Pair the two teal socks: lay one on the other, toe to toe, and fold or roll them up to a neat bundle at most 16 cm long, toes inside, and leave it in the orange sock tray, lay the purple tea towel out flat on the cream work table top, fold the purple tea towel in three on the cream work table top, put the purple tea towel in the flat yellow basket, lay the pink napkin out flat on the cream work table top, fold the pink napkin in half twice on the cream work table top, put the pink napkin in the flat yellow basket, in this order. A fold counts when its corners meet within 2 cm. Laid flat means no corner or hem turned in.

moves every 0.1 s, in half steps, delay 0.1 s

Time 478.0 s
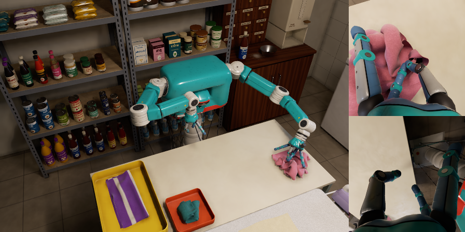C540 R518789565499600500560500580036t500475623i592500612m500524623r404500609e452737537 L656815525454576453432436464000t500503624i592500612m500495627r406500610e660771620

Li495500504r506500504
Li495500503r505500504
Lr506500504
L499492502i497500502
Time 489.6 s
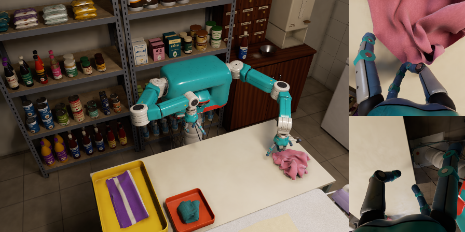C540 R518788565499600500560500580036t500475623i592500612m500524623r404500609e452737537 L646812540510599504537500407000t500501622i580500619m500494625r420500619e655755609

hold
hold
hold
hold
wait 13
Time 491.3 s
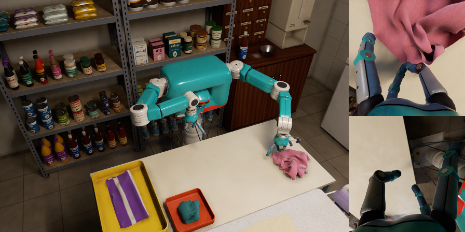C540 R518788565499600500560500580036t500475623i592500612m500524623r404500609e452737537 L646812540510599504537500407000t500501622i580500619m500494625r420500619e655755609

hold
hold
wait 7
L508498507498502501500m500518488
L521498514497502503500t500500498i504500498m500509493r495500498
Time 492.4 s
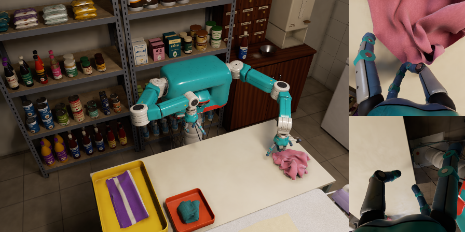C540 R518788565499600500560500580036t500475623i592500612m500524623r404500609e452737537 L647812540509599504537500407000t500501622i580500619m500494625r420500619e655755609

L531500522498500506500t500514501i512500493m500493497r491500495
L535504523498500508500t500517501i513500491m500483499r487500491
L533508522498500508500t500519502i510500492m500482501r489500492
L531508522496500507500t500512501r492500493
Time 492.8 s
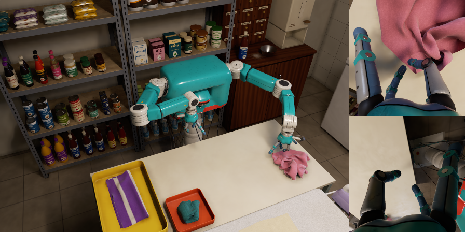C540 R518788565499600500560500580036t500475623i592500612m500524623r404500609e452737537 L653813544505600502536500407015t500515623i592500613m500486622r410500613e659756614

L524508517496500507500i502500498
L519510512498500506500
L514518508r497500497
L511524505499500502500r497500497
